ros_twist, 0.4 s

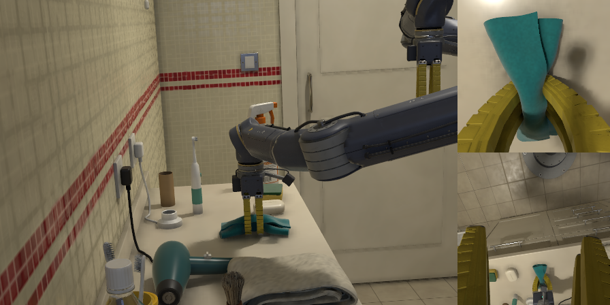R 365 0 305, 0 0 -100, -33 94 0, 110. L 728 221 8, 0 -1 -100, -55 84 0, 9. Camera -31 1419 533, 55 -80 -22, -83 -56 -5

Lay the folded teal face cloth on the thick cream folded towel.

right_twist: {linear: {x: 0.000, y: 0.000, z: 0.000}, angular: {x: 0.00, y: 0.00, z: 0.00}}
right_gripper: {position: 0.110}
left_twist: {linear: {x: -0.026, y: 0.027, z: 0.166}, angular: {x: 0.00, y: 0.00, z: 0.00}}
left_gripper: {position: 0.006}
